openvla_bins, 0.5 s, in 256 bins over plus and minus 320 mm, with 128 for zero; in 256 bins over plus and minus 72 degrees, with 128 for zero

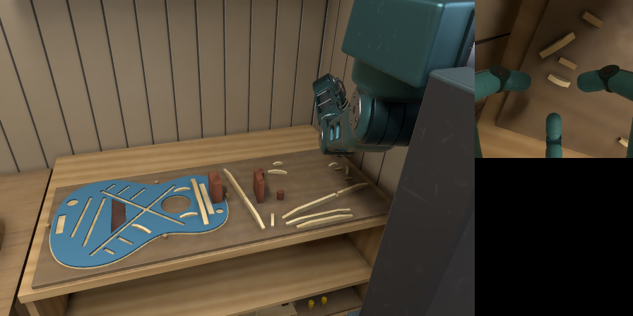R 346 -18 1190, 2 91 41, -97 12 -21, 52, tips 0 -34 139, 30 17 139, -30 17 139. Base. Camera 665, 0 -85 -52

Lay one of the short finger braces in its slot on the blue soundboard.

127 131 131 128 124 125 43 128 134 127 123 125 127 133 125 127 128 128 128
